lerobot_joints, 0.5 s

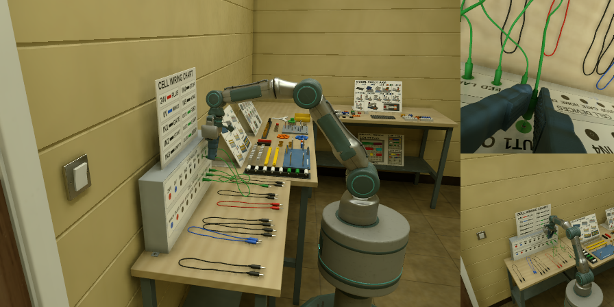R joints -2 30 73 11 75 -8, 655 67 199, 4 18 -98, -14 97 18, 9. Torso joints 28. Base. Camera 125 1365 716, 30 -89 -34, -95 -32 0
{"j1.pos": -2.0, "j2.pos": 29.8, "j3.pos": 72.5, "j4.pos": 11.0, "j5.pos": 74.8, "j6.pos": -8.4, "grip.pos": 10, "t1.pos": 28.0, "forward.pos": 0.0, "left.pos": 0.0, "turn_left.pos": 0.0}

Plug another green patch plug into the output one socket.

{"j1.pos": -2.1, "j2.pos": 30.9, "j3.pos": 70.8, "j4.pos": 10.9, "j5.pos": 75.3, "j6.pos": -8.2, "grip.pos": 5, "t1.pos": 28.0, "forward.pos": -0.1, "left.pos": 0.0, "turn_left.pos": 0.0}
